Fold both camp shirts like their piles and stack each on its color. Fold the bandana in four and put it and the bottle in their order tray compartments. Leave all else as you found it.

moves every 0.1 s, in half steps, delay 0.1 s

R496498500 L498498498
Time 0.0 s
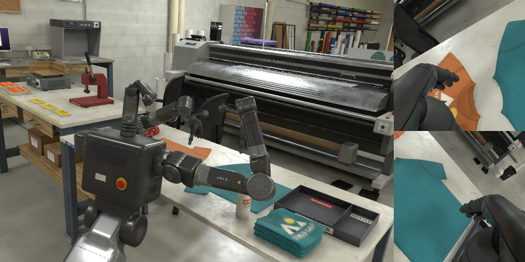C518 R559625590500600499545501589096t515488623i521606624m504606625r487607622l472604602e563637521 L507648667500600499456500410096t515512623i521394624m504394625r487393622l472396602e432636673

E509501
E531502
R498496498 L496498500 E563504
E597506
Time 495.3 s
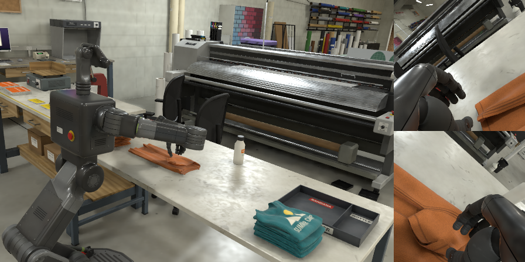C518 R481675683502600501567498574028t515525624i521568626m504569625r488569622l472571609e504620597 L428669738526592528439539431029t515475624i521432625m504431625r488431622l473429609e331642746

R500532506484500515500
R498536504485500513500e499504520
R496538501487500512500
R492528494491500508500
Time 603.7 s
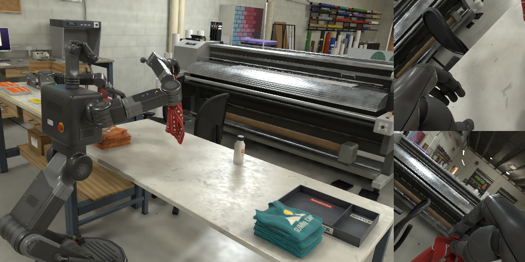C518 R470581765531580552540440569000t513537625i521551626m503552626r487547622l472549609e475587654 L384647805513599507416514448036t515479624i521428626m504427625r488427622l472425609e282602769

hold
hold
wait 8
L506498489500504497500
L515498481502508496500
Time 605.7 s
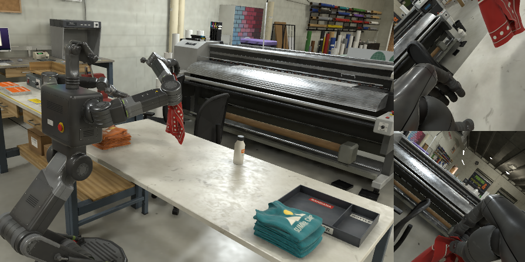C518 R470581765531580552540440569000t513537625i521551626m503552626r487547622l472549609e475587654 L400648791526596506407526474036t515479624i521428626m504427625r488427622l472425609e288603772

L548508455501522489500
L550506457501522489500
L550516459501520489500
L554518461501520489500
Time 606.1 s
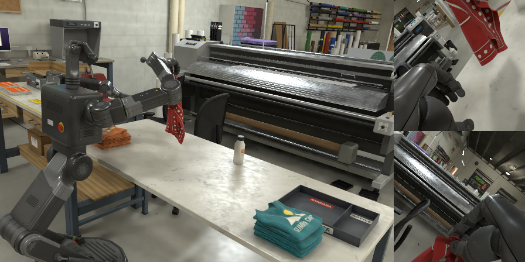C518 R470581765531580552540440569000t513537625i521551626m503552626r487547622l472549609e475586654 L409650783533594502406533488036t515479624i521428626m504427625r488427622l472425609e294603774

L556520464501518489500
L556522467501518492500
L555522468501518492500
L549518471501518492500
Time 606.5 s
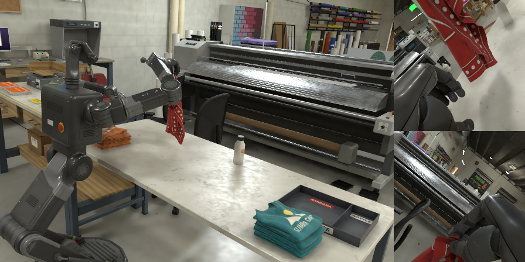C518 R470581765531580552540440569000t513537625i521551626m503552626r487547622l472549609e475586654 L420654777539592498408539500036t515479624i521428626m504427625r488427622l472425609e303607777

L538514477501514492500
L527508485502510493500
L513504491
hold
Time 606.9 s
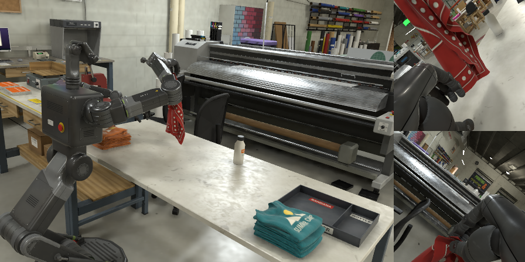C518 R470581765531580552540440569000t513537625i521551626m503552626r487547622l472549609e475586654 L428657773543590495410543508036t515479624i521428626m504427625r488427622l472425609e309611777

L500498497
hold
hold
R496506493 L497494503498498501500
R492516488498500501500 L495492510500496503500
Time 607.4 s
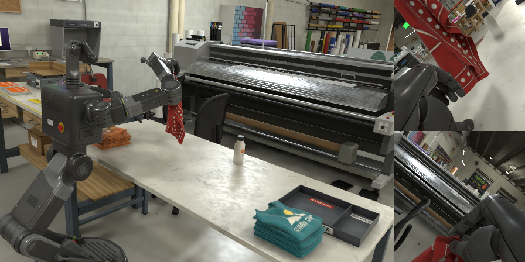C518 R470581764531580552540440569000t513537625i521551626m503552626r487547622l472549609e475586654 L428657773543590495410543508036t515479624i521428626m504427625r488427622l472425609e309611778

R484530482497500503500 L495486518501494507500
R480538477495500504500 L496486522501492510500
R475544471493500504500 L496486522499492508500
R472546468493500504500 L496490522500492506500
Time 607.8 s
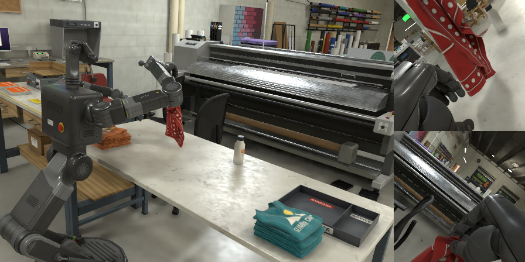C518 R466588761529582550541442571000t513537625i521551626m503552626r487547622l472549609e477589652 L427655778539592497408539504036t515479624i521428626m504427625r488427622l472425609e309608778

R467546465493500504500e507508486 L494492521501492504500
R466544464493500504500 L496492520501492504500e503484500
R467538460491500505500 L497492518501492504500
R466536461491500505500 L499490517501492504500
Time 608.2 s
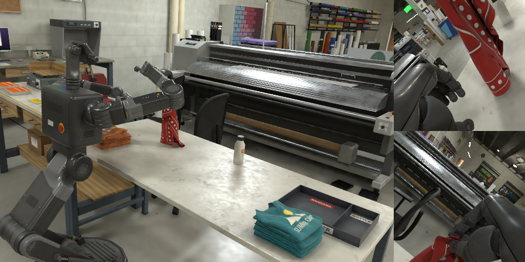C518 R460597754527585546542447573000t513537625i521551626m503552626r487547622l472549609e479590649 L426654782536593499407536499036t515479624i521428626m504427625r488427622l472425609e309606778

R466542461491500505500 L499496514501492504500
R466544464491500505500 L502498511500492503500
R467546462491500505500 L506496510500494503500
R470546463491498505500 L509496508500494503500
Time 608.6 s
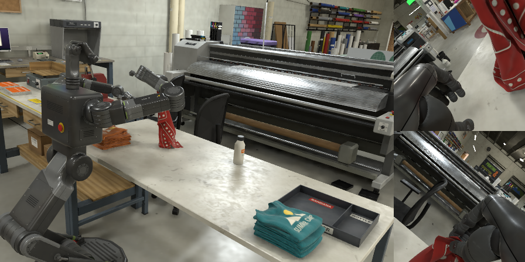C518 R454606747524588541544452576000t513537625i521551626m503552626r487547622l472549609e480593647 L426654785534594500406534494036t515479624i521428626m504427625r488427622l472425609e310604778

R476548457491498505500 L508496506501494504500
R482546455491498505500 L507498505501494504500
R485548452491498505500 L507498505500494503500
R488548452493496504500e511514467 L507498505500494503500
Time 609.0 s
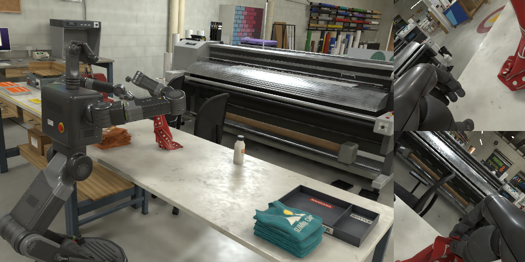C518 R450615739521591536544458579000t513537625i521551626m503552626r487547622l472549609e481596644 L428654787532595502406532491036t515479624i521428626m504427625r488427622l472425609e312603778

R489548451491496505500e511516464 L505498506500494503500
R490546453491496505500e511518464 L505498506500494503500
R489546451491496505500 L507496505500494503500
R490548453493496504500 L507500505500494503500
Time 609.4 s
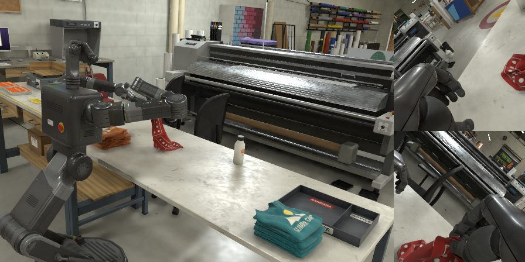C518 R448625730517593532543464582000t513537625i521551626m503552626r487547622l472549609e483600637 L429654788530595502405530487036t515479624i521428626m504427625r488427622l472425609e314602778

R495546454493496504500 L508496503500494503500
R497546454493494504500 L510498505500492503500
R499546453493494504500 L511498501500492503500
R500544455493494504500 L514500498501492504500
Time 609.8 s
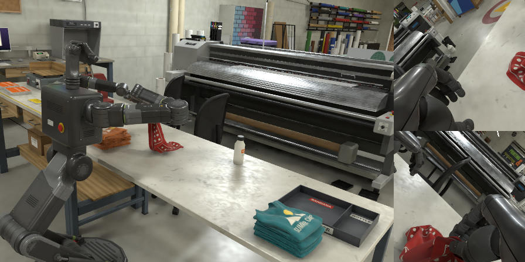C518 R447634721514595528541468585000t513537625i521551626m503551626r487547622l472549609e485605629 L431654789528596503406528482036t515479624i521428626m504427625r488427622l472425609e317601778

R502546453493492504500 L514500495501494504500
R503548452491492502500 L516502497498492504500
R506550449491492502500e497516436 L519502494498492504500e526490499
R509550450493492504500 L521502490500492503500e530490498
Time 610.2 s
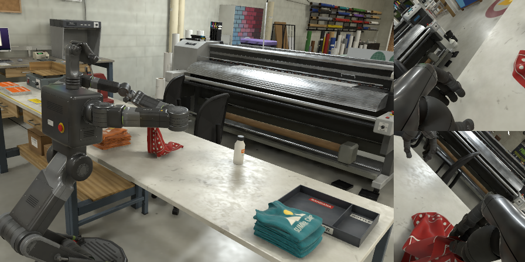C518 R448644712511597524537474589000t514537625i521551626m503551626r487547622l472549609e485609618 L434655789525597504406525477036t515479624i521428626m504427625r488427622l472425609e322600778

R512548450494494502500 L521502490501494504500
R512544455494494502500 L521504487500494503500
R508526472494494502500 L522504489500492503500
L519504489500492503500
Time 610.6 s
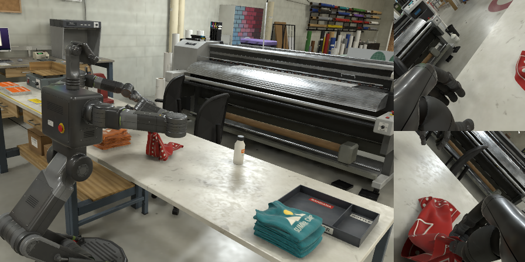C518 R450652704508598521534478591000t514537625i521551626m503551626r487547622l472549609e483612606 L438656787522597505406523473036t515479624i521428626m504427625r488427622l472425609e327600777

R500500497 L512502492
L505500496
hold
L499498498500500500500
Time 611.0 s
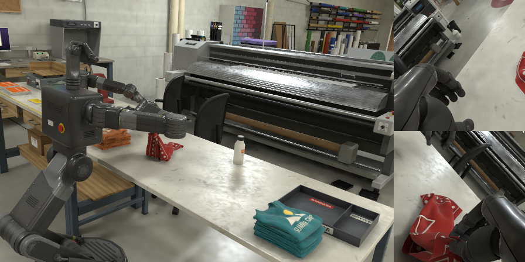C518 R450653704508598520534479592000t514537625i521551626m503551626r487547622l472549609e483612606 L440657786521598505407522471036t515479624i521428626m504427625r488427622l472425609e329600777

hold
hold
R498498501 L497498500
R495498504 L496498501
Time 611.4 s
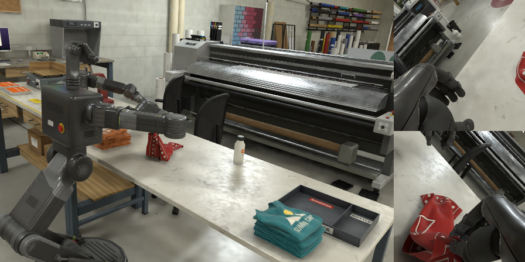C518 R450653704508598520534479592000t514537625i521551626m503551626r487547622l472549609e483612606 L440657786521598505407522471036t515479624i521428626m504427625r488427622l472425609e330600777

hold
hold
hold
hold
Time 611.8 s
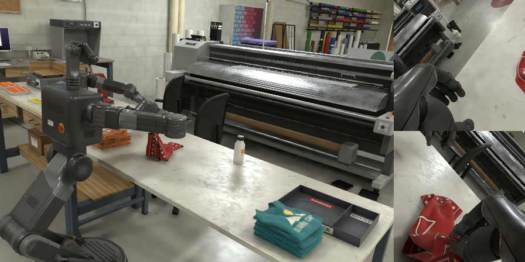C518 R450653705508598520534479592000t514537625i521551626m503551626r487547622l472549609e483612607 L440657786521598505407522471036t515479624i521428626m504427625r488427622l472425609e329600777

L508498493498498501500t500499500i500501500m500501500r500501500l500501500
L519498489498496501500
L534502478498494504500
L544506472500492506500
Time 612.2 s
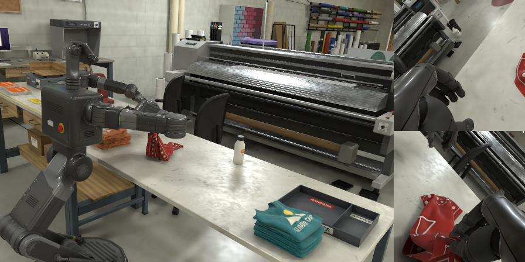C518 R450653705508598520534479592000t514537625i521551626m503551626r487547622l472549609e483612607 L443657785520598505407520469035t515478624i521428626m504428625r488428622l472426609e333600776

L552508465498490507500e569494482
L555510465498490507500
L556514464498490507500
L553520464498490507500
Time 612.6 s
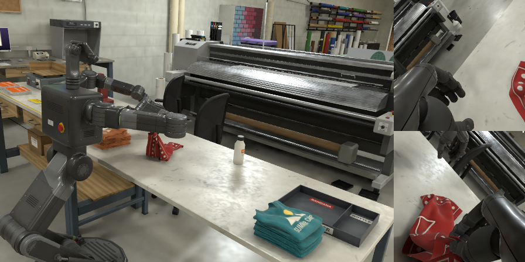C518 R450653704508598520534479592000t514537625i521551626m503551626r487547622l472549609e483612606 L454660778514599504409515462034t515478624i521428626m504428625r488428622l472426609e347599773

L551520464497488505500
L548520466497488505500
L549518468498490507500e566508463
L549520468498490507500e568508459
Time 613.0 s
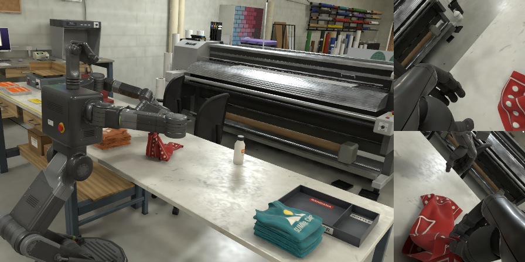C518 R450653704508598520534479592000t514537625i521551626m503551626r487547622l472549609e483612607 L464664772509600503411510456034t515478624i521429626m504428625r488428622l472426609e359602767

L547522469498490507500e567512458
L546526471497490505500e561522457
L546528473498492504500e558526454
R496494501502500499500 L546530473497492503500e556530451
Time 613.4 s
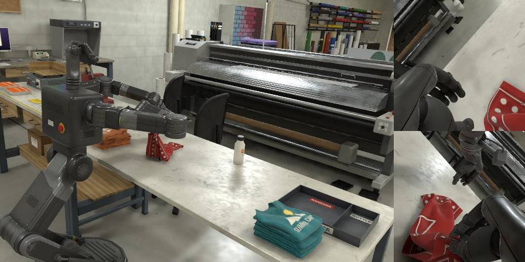C518 R450653704508598520534479592000t514537625i521551626m503551626r487547622l472549609e483612607 L473669766505600502414505450034t515478624i521429626m504428625r488428622l472426609e372605759

R497498500 L544538472498492504500e554546450
L543540473498492504500e553560446
L543538476498494504500e551562437
L540534479497494503500e549554428
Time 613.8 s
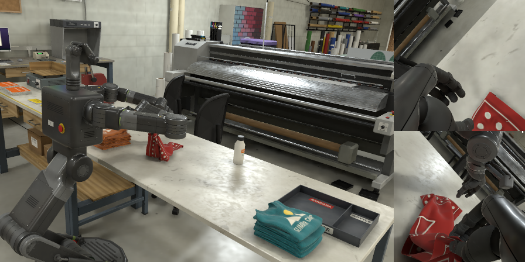C518 R450652704508598521534478592000t514537625i521551626m503551626r487547622l472549609e483612606 L482677761502600500416501446034t515478624i521429626m504428625r488428622l472426609e382615748

L528532483498494501500e540542436
L518524487500496503500e530530450
L506510495e516514473
L500504497
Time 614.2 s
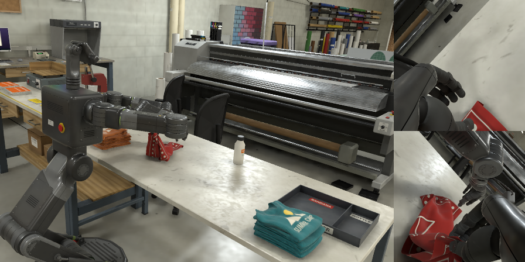C518 R450653704508598520534478592000t514537625i521551626m503551626r487547622l472549609e483612607 L486682758499600499417499444034t515478624i521429626m504428625r488428622l472426609e388621739

hold
hold
hold
R497498500
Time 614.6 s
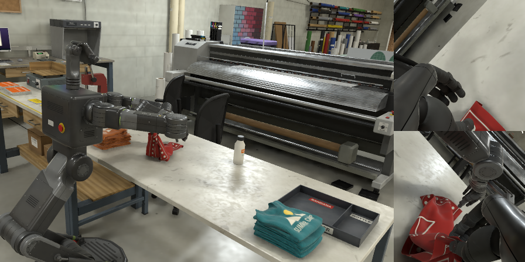C518 R450653704508598520534478592000t514537625i521551626m503551626r487547622l472549609e483612607 L486682758500600499417499444034t515478624i521429626m504428625r488428622l472426609e388621738

hold
L497494500
hold
hold
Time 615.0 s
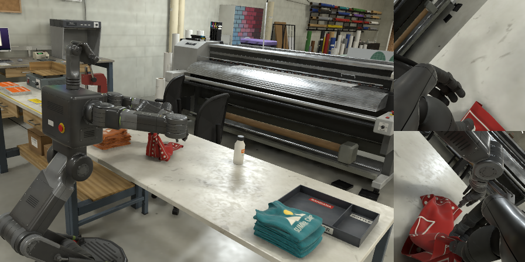C518 R450653705508598520534478592000t514537625i521551626m503551626r487547622l472549609e483612607 L487682758500600499417499444034t515478624i521429626m504428625r488428622l472426609e388621738

hold
hold
L494502500
L493506498
L493512498
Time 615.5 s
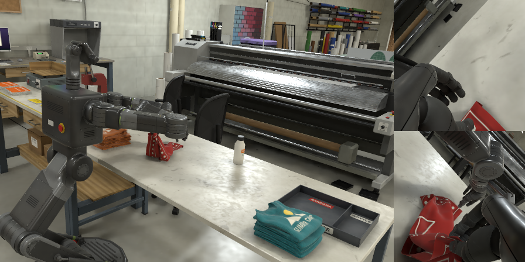C518 R450653704508598520534478592000t514537625i521551626m503551626r487547622l472549609e483612607 L486683758500600499418499443034t515478624i521429626m504428625r488428622l472426609e388621739

L495516497
L495520497499498498500
L495520497
L493520498
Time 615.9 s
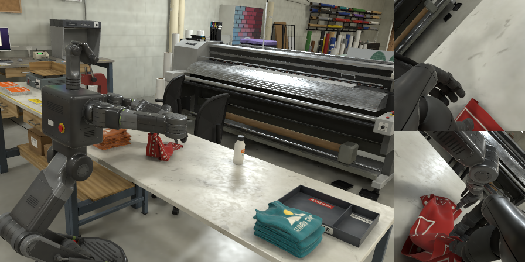C518 R450653704508598520534478592000t514537625i521551626m503551626r487547622l472549609e483612607 L486686758500600498418499443034t515478624i521429626m504428625r488428622l472426609e387624739

L493518498
L493514498502500499500
L495508497
L496504498
